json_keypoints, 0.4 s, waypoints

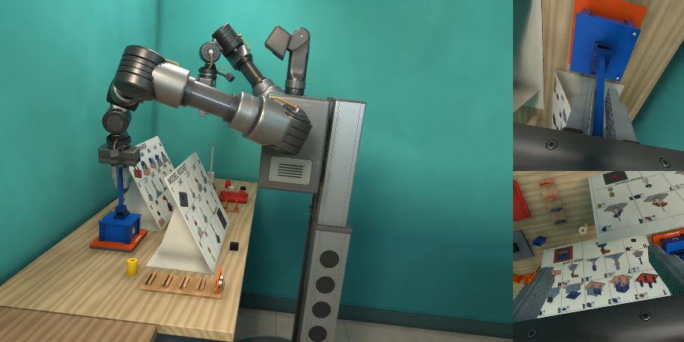R 353 -157 414, 0 0 -100, 0 100 0, 110. L 554 109 193, 0 -21 -98, 100 0 0, 17. Base. Camera 120 1257 546, 2 -97 -23, -99 -4 10
{"right": {"points": [353.4, -157.4, 533.7, 353.5, -222.2, 413.6, 353.5, -92.2, 413.9]}, "left": {"points": [554.1, 134.1, 310.7, 572.5, 109.3, 193.3, 535.6, 109.2, 193.3]}, "base": [0.0, 0.0, 0.000]}

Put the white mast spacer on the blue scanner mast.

{"right": {"points": [353.2, -157.6, 533.5, 353.4, -222.4, 413.4, 353.4, -92.4, 413.7]}, "left": {"points": [554.0, 136.3, 314.9, 578.2, 111.5, 197.5, 529.8, 111.2, 197.5]}}
